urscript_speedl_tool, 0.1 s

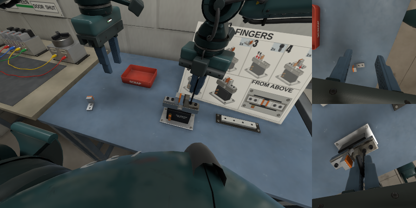R 117 256 274, 1 100 0, 84 0 -55, 5. L -122 195 313, 0 100 0, -29 0 -96, 42. Base. Head 17 50. Camera 1279, 0 76 64, 100 0 0

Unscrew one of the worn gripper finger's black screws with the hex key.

speedl(in_tool([0.001, -0.004, 0.000, -0.05, 0.04, -2.24]), a=5) # right
rq_move(255) # right
speedl(in_tool([0.000, 0.000, 0.000, 0.00, 0.00, 0.00]), a=5) # left
rq_move(159) # left
set_base([0.000, 0.000, 0.00])
set_head([0.00, 0.00])
